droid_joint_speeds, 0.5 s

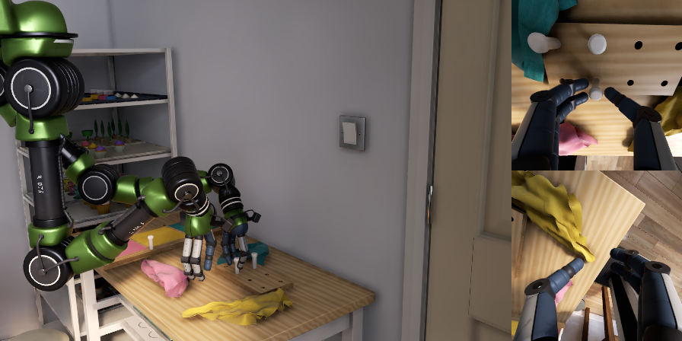R joints 43 -9 138 41 -110 126, 339 -366 924, 0 0 -100, -84 -54 0, 38, tips 0 -28 145, 12 27 146, -12 27 147. L joints -36 34 63 -146 76 -61, 549 -197 833, 0 0 -100, -9 -100 0, 22, tips 0 20 146, 12 -20 146, -12 -19 146. Torso joints 599. Base. Camera -204 -1303 1383, 59 78 -21, 80 -60 -3

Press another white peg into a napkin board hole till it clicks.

[0.00, 0.00, 0.00, 0.00, 0.00, 0.00, 0.70, 0.000, 0.000, 0.000, 0.000, 0.000, 0.000, 0.000, 0.000, 0.000, 0.00, 0.00, 0.00, 0.00, 0.00, 0.00, 0.96, 0.000, -0.015, 0.000, 0.000, 0.011, 0.000, 0.000, 0.013, 0.000, 0.000, 0.000, 0.000, 0.000]
